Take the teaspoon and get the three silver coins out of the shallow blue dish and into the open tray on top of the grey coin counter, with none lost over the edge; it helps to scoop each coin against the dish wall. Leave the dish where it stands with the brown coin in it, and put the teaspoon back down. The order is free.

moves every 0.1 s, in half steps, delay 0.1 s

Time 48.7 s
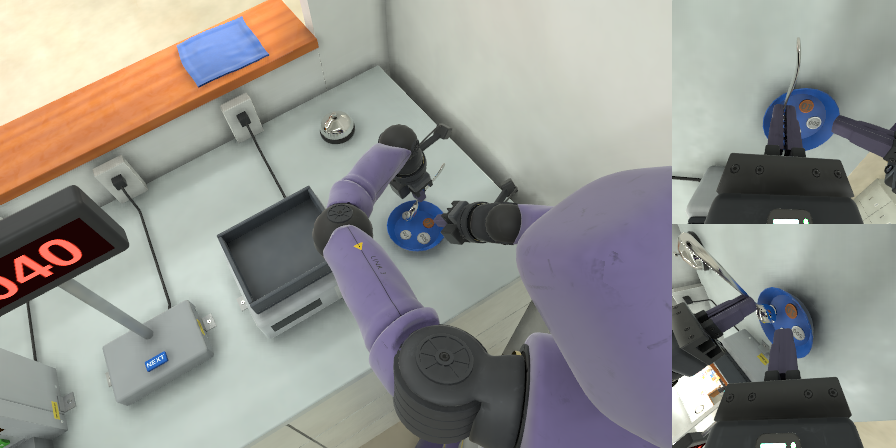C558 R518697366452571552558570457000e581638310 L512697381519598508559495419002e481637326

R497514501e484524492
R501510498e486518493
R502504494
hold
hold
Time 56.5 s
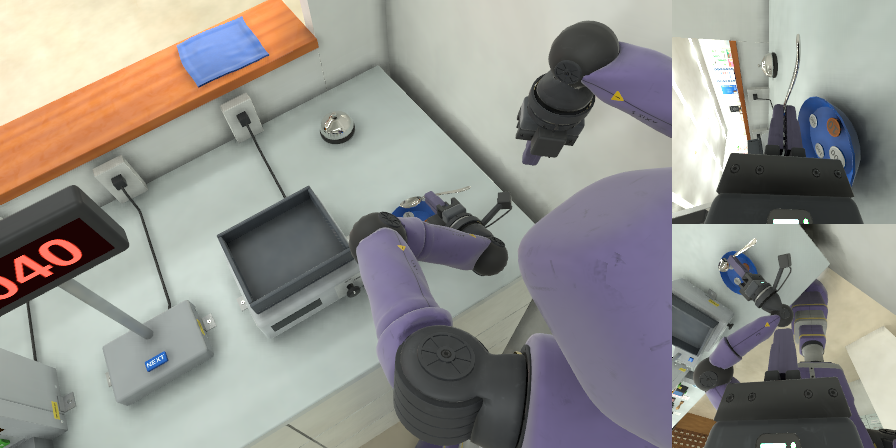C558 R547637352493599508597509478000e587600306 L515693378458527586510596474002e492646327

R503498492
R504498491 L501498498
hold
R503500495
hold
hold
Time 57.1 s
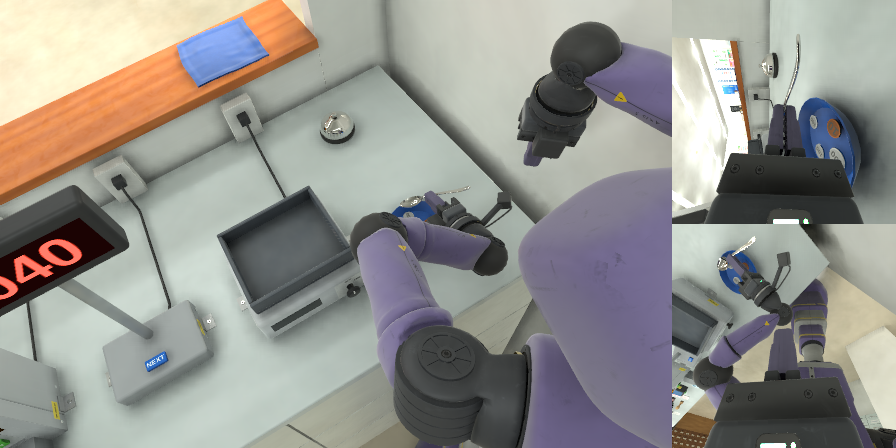C558 R547637351493599508597509478000e588600306 L515693378458527587509596475002e493646327

L501494498491500492500
L499490497479500481500
L499486497472500477500
L501488498472500477500
L502490497473500475500
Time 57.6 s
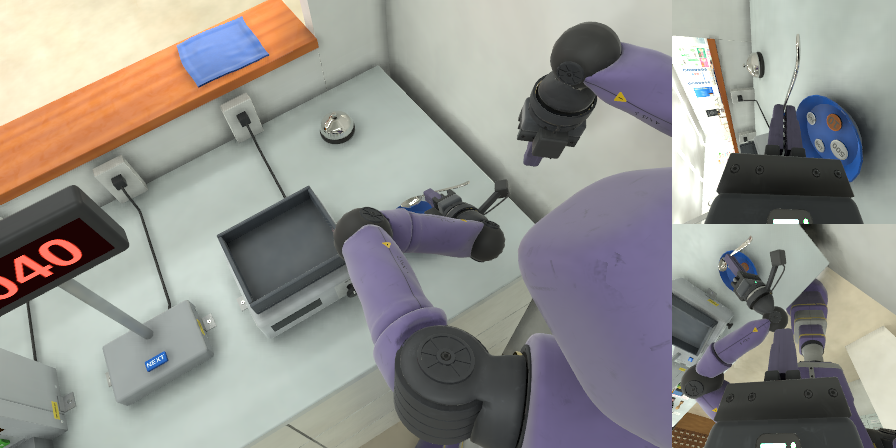C558 R547637351493599508597509478000e588600306 L515691378463546581523589460002e487642327

L503492495472500474500
L503496495471500475500
L503498495472500477500
L503500495473500475500e483480496
L502502497472500474500
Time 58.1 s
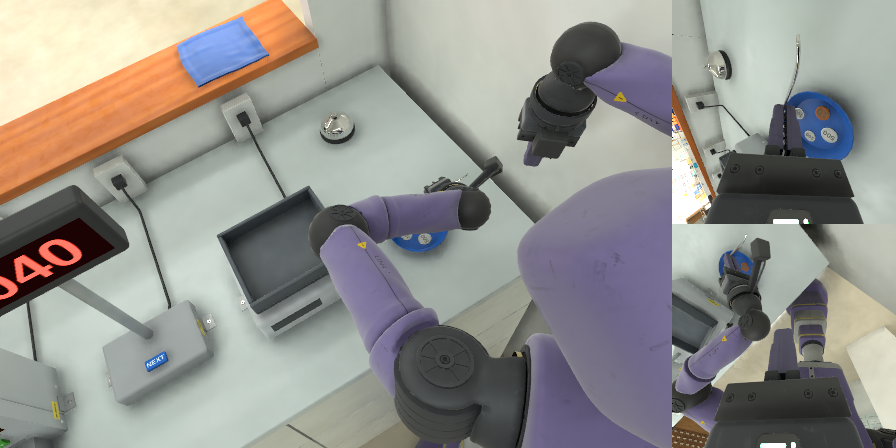C558 R547637351493599508597509478000e588600306 L516691378478573564542567439002e480636325

R498514496500502500500 L502504497471500475500
R491536499500506500500 L502506497471502475500
R482556505502510504500 L499508497472500474500
R474572509506514509500 L497508501473500475500
R468578512511516512500 L496508502472500477500
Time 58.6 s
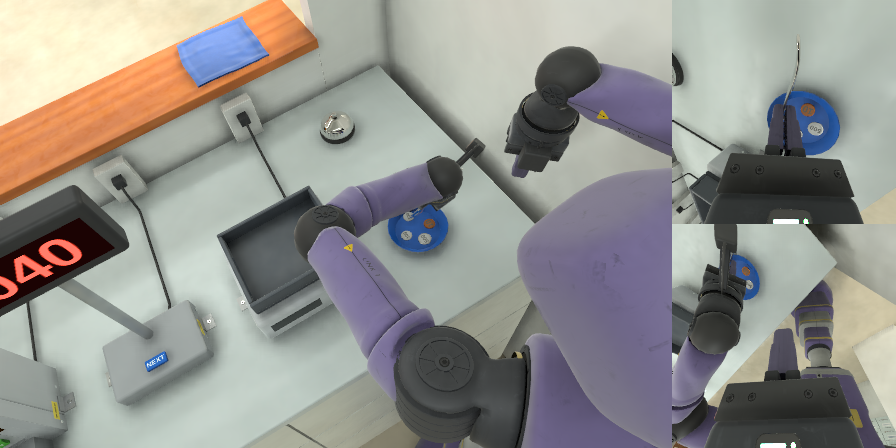C558 R544647353492599509596511472000e587604308 L516693378499591542555535425002e476633323

R465578513515516517500 L496506502471500475500
R463576512518516519500 L495504504473500475500
R462574513517516521500 L494504506473500475500
R461574515517514521500 L496502502481500482500
R460574516519514522500
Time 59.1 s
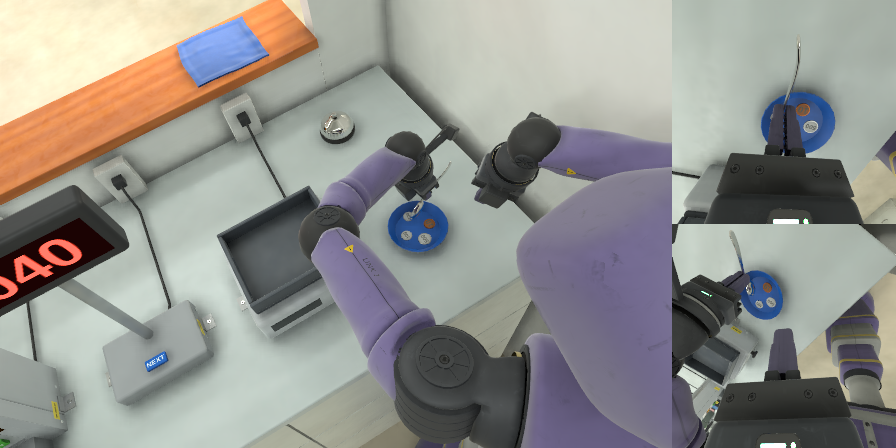C558 R533669358478594524587531461000e588615311 L514695380521596517560501420002e477634324

R461574515518516524500 L501498496
R462574513517514526500
R464574514517514526500
R466574515517514526500
R471568514515512524500
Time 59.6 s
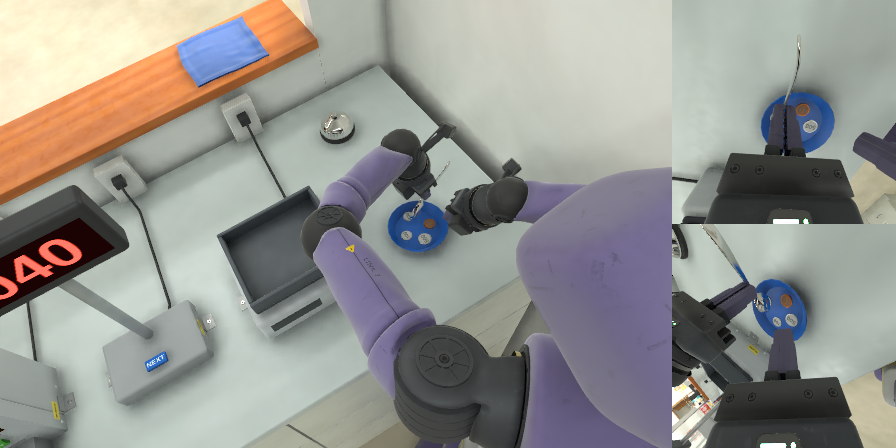C558 R522690363462583542571555456000e583630311 L514695381522596516559499420002e477635324

R478560512514510522500
R487546505512508518500
R494532501510506514500
R499516497506504509500
R503504495
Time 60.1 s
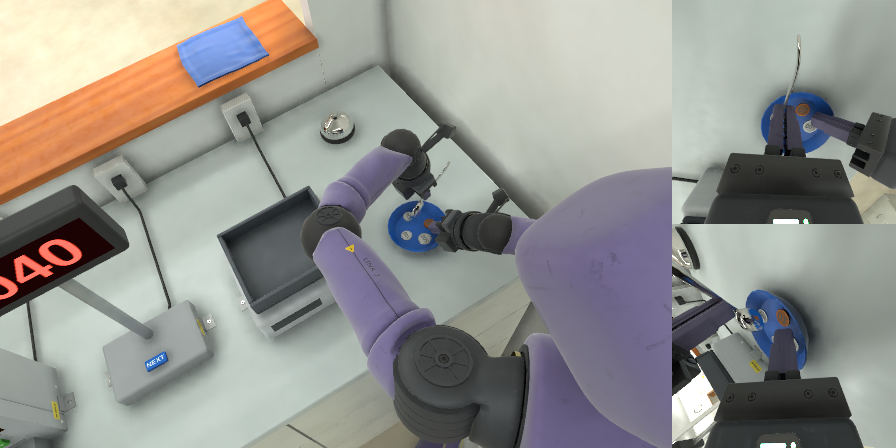C558 R516704366452571552557570458000e577645307 L514695380522596516559499420002e478635324

hold
R503496492
hold
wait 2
R502494489 L502496494
hold
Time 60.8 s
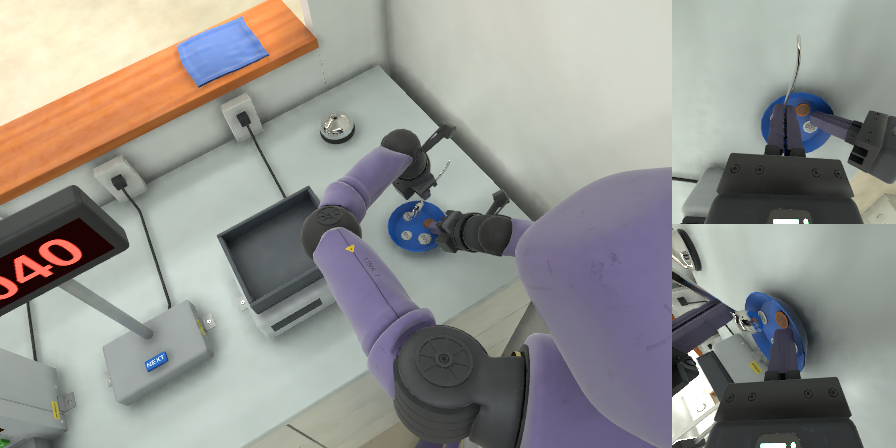C558 R516704367452570553557571458000e577646307 L514695380522596516559499420002e478635324

R504496491
hold
hold
L495488497501504503500
L487480498504508505500
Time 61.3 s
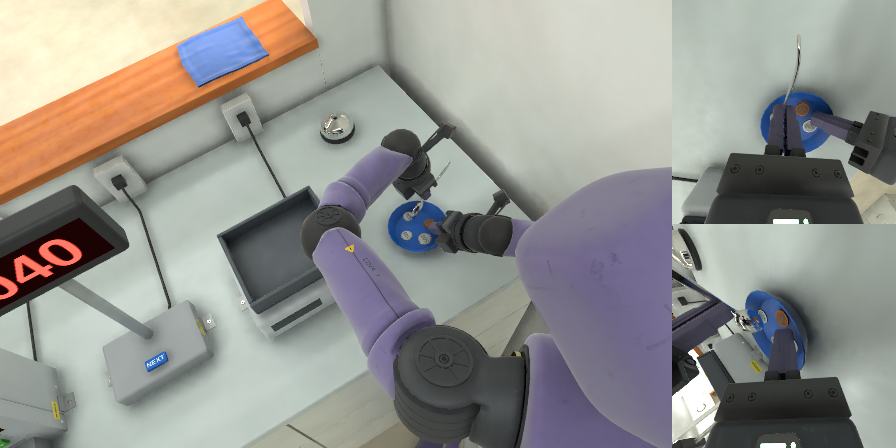C558 R516704366452570553557571458000e577646307 L514695380522596516559500419002e477635324

L476480503508518510500
L464480507508528517500
L449484511510540524500
L438492514513550531500
R503496492 L431502516514560536500
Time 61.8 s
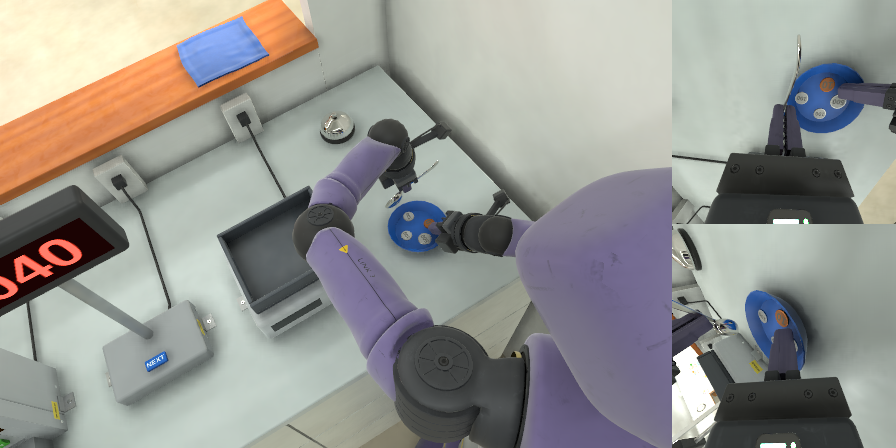C558 R516704366452570553557571458000e577646307 L503690383512598519534514407002e475632323

L424508519513568542500
L424516516508572546500e512500508
L429524515504572548500
L441526513502570547500
L452528506499564545500
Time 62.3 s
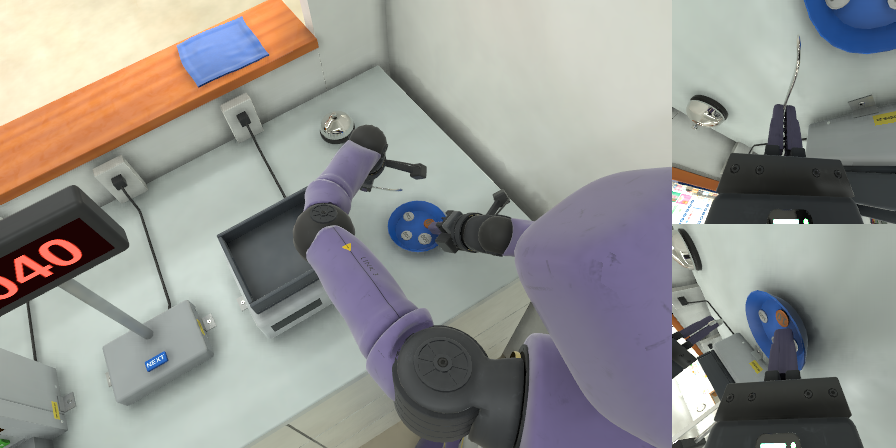C558 R516704366452570553557571458000e577646307 L483695389486596526462519410002e476632324

L467528502496552538500
L481526499497538529500
L492522494498522518500
L497516493499508509500
hold
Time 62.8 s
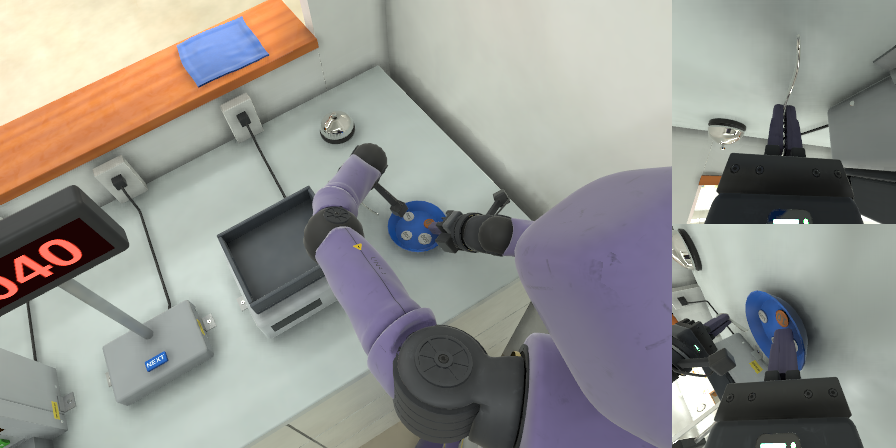C558 R516704366452570553557571458000e577646307 L476703390471591530429500430002e478636324

hold
hold
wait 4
L503500492500500500509
L503504492
L502504494
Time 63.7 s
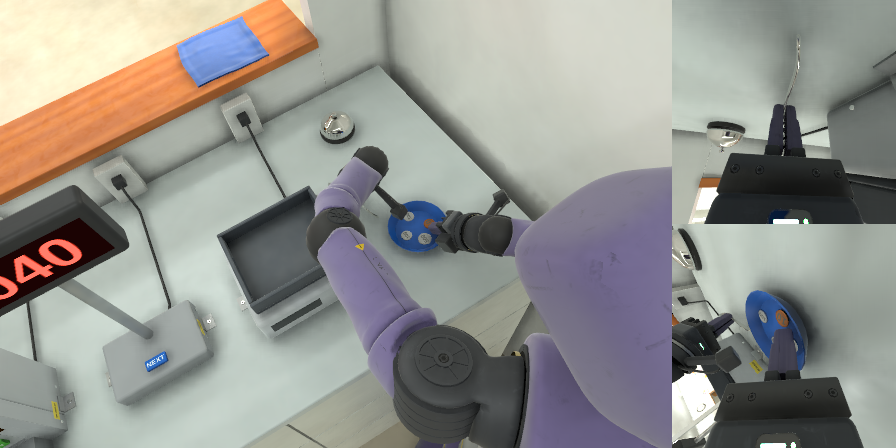C558 R516704366452570553557571458000e577646307 L475704390470591530429500430002e479637325

L503502495
L503502495503500502500
L502502494508500506500
L500502493512500511500
L500502493515500517500
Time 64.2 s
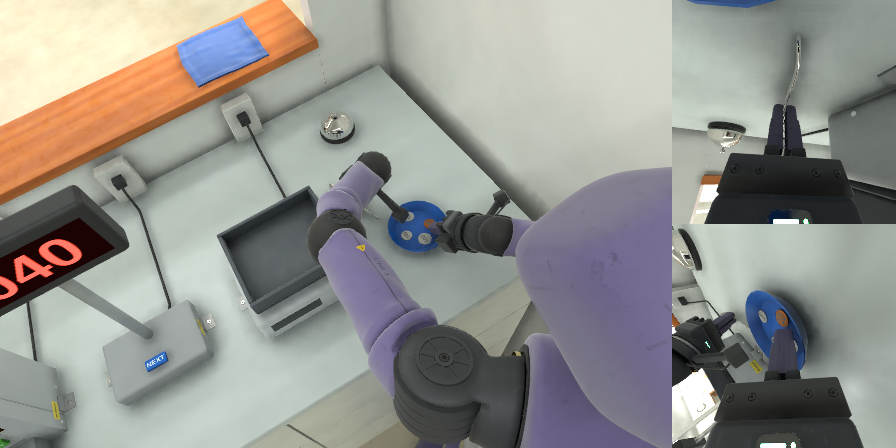C558 R516704366452570553557571458000e577646307 L476706390467588534429501430002e479638324

L500504493520500521500
L503502492520500521509
L503500492521500519500
L503498495521500519500
hold
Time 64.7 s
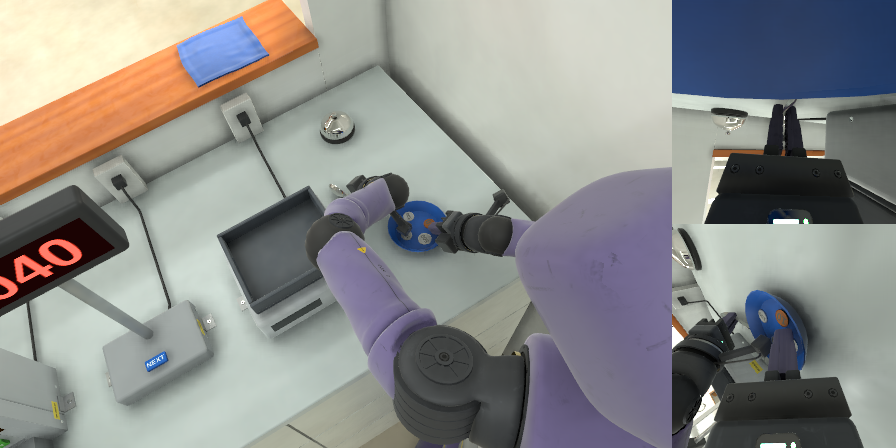C558 R516704366452570553557571458000e577646307 L476706389452573549429500430003e478639324

L502500494504500505500
L501500496502500501500
L501498496
L501498496500500500490
hold
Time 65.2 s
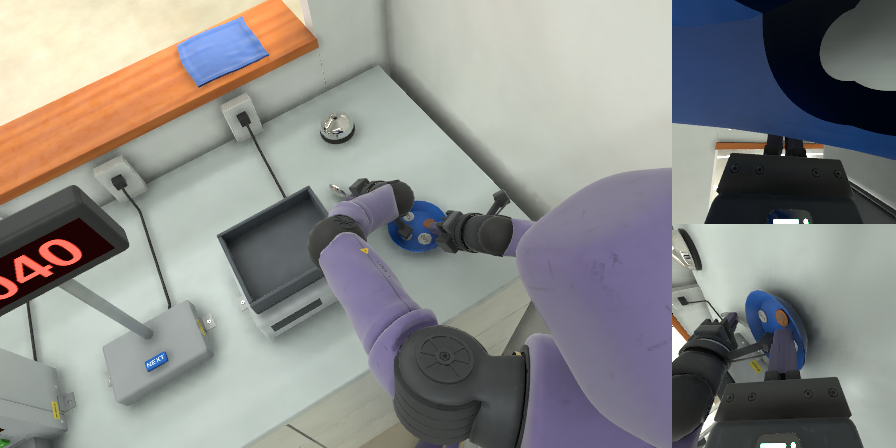C558 R516704366452570553557571458000e577646307 L476706389450569552429500430003e479640324

hold
hold
L502494497
L502482497499498494500e503486507
L505468496498494489500e495478504
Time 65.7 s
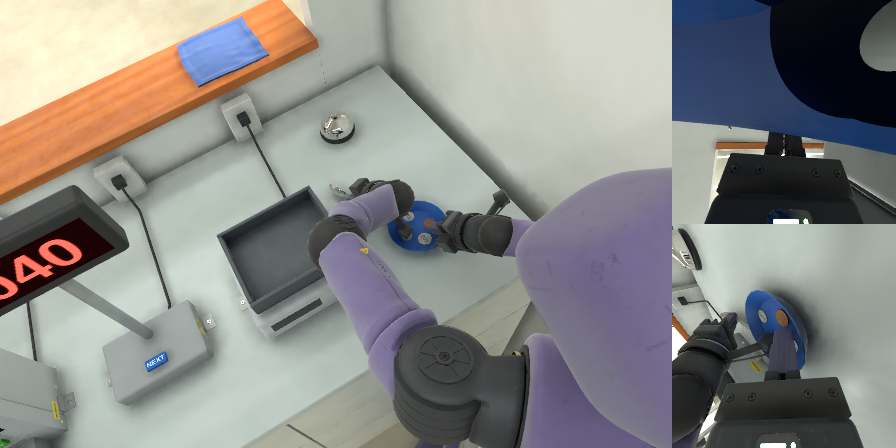C558 R516704366452570553557571458000e577646307 L476706389450570551429500430002e479640324

L512458493496486481500
L521454490496478471500
L532454488494470462500
L542456487494462455500
L553460485494452452500
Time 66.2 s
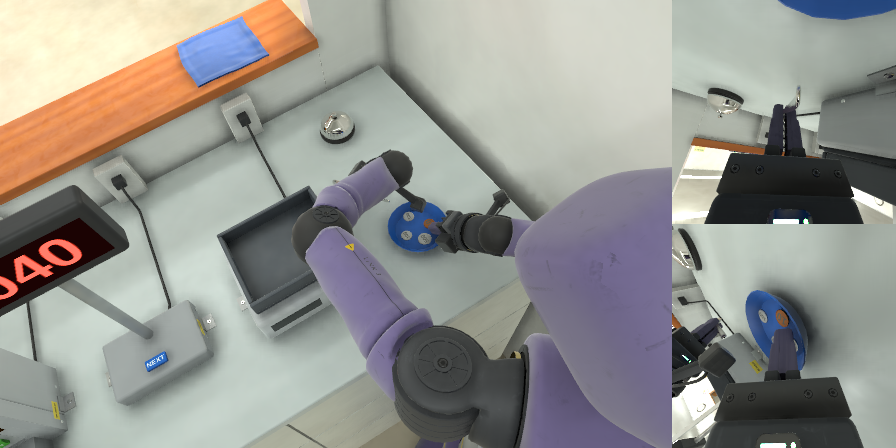C558 R516704366452570553557571458000e577646307 L482695388462583540447515417002e475633323

L563464482492442451500
L569472479488436453500
L571480478484434456500
L571492478485432461500
L565500479483432467500
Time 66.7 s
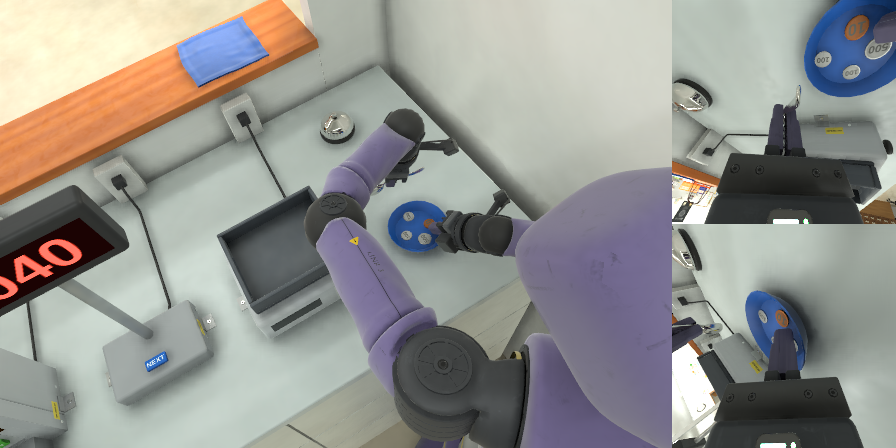C558 R516704366452570553557571458000e577646307 L499687384486598515509517402002e480631326

L557508480483440474500
L548516482486448481500e537510510
L537520484492462487500e527508506
L526520486496474495500
L519518489498488499500
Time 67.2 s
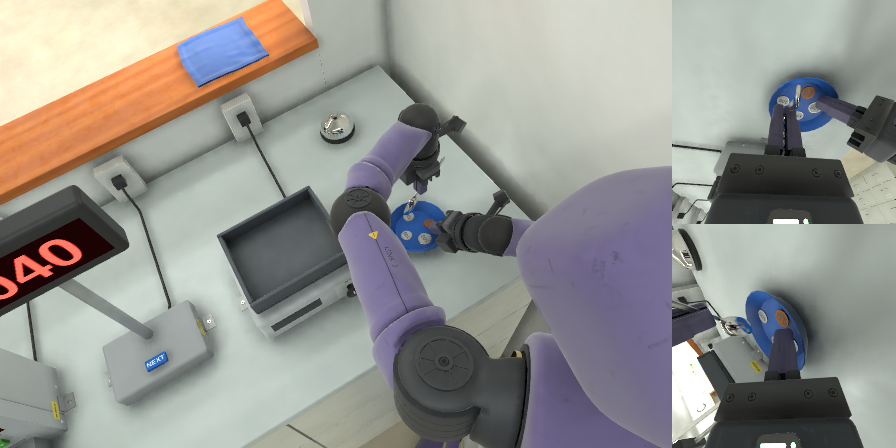C558 R516704366452570553557571458000e577646307 L513692381502600501556500417002e488633329

L513514492
L506506494
hold
hold
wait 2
R503498492
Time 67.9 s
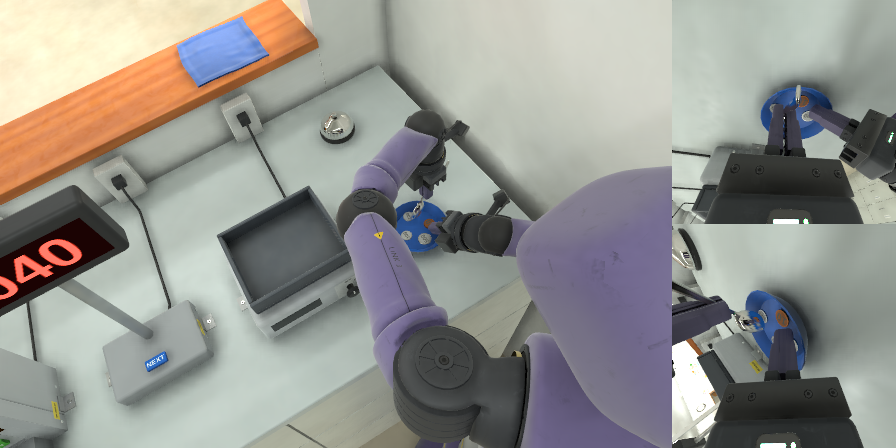C558 R516704366452570553557571458000e577646307 L515695380502600500559499419002e490635330

R503502495
R503504495
R503502492
R501502491
R501504491
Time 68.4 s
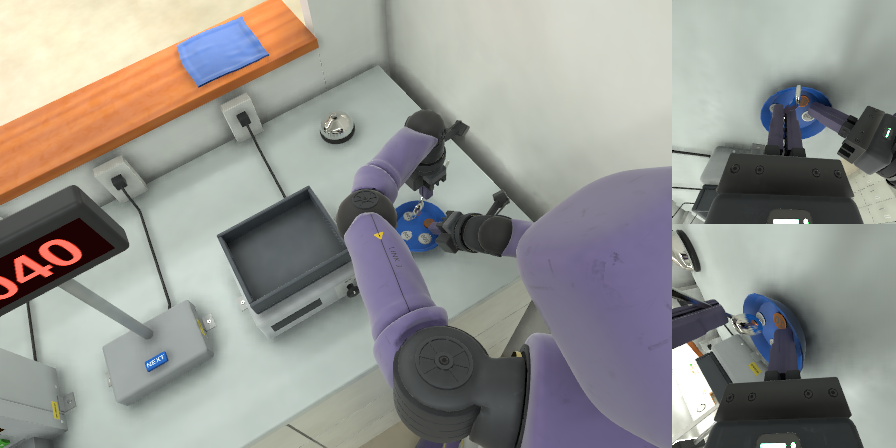C558 R517705367452570553557571458000e576646306 L515694380502600501559499419002e490635330

R503502492
hold
R504504491
R503502488
R504502486
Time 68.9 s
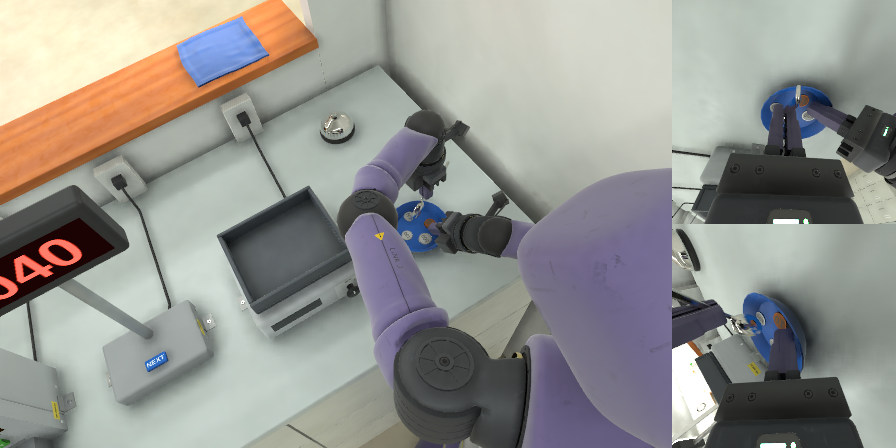C558 R516705367452570553556571458000e575647306 L515695380502600500559499419002e490635330

R506502484
R505502482
R506500484
R504500486
R504502486
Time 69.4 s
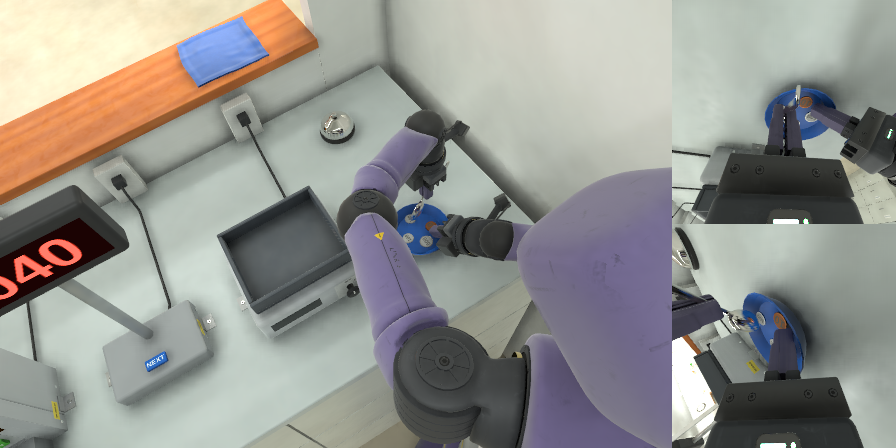C558 R517705365452570553556571458000e578647306 L515695380502600500559499419002e490635330

hold
R503502488
hold
hold
hold
L502504487503498499500
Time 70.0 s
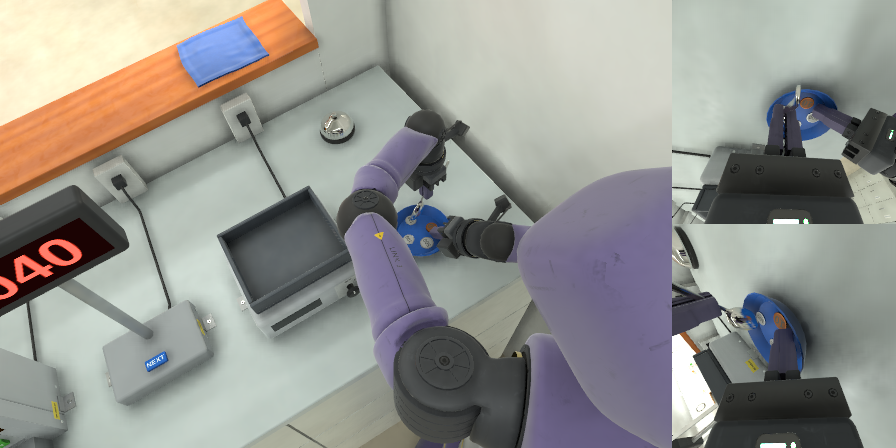C558 R517705364452570553556571458000e579647306 L515695380502600500559499419002e490635330

R504504491 L505508479506498499500
L504508483504500501500
L503508492503500502500
L503506495
L502502497
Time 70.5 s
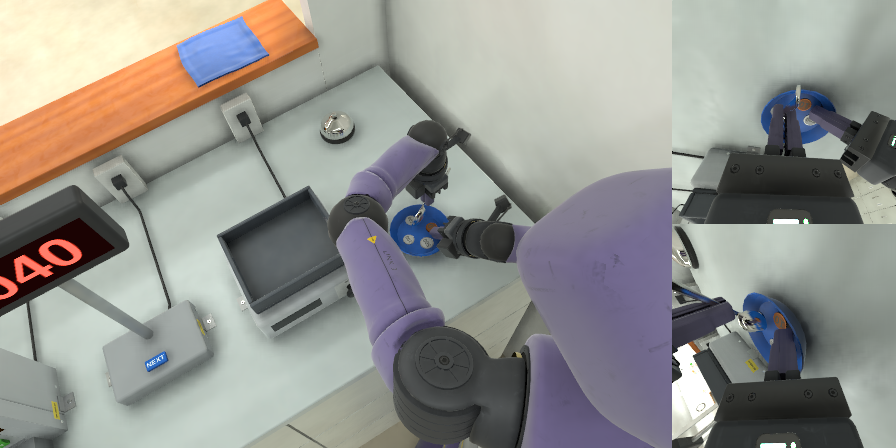C558 R517705364452569553556571458000e579647306 L515697378502600504560502420002e487636328

L499502497
hold
hold
R503504492
hold
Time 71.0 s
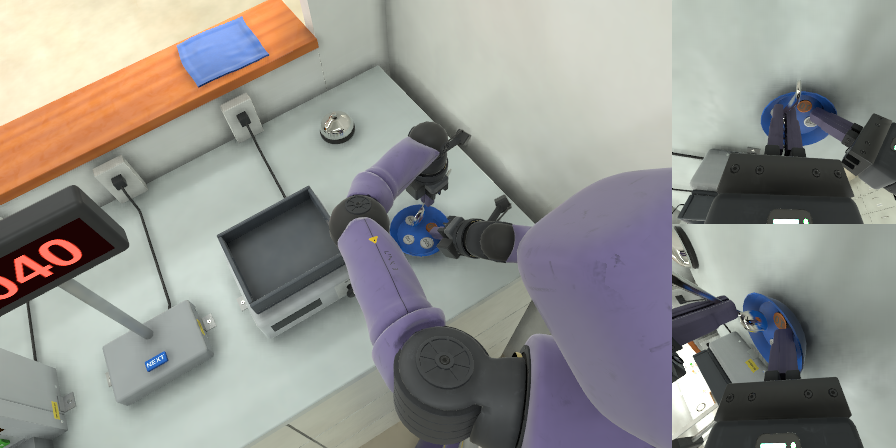C558 R517705364452570553556571458000e579647306 L515698378501600504560502420002e487636328

hold
L502498497502500497500
L501496498506502494500
hold
L498498499501500498500
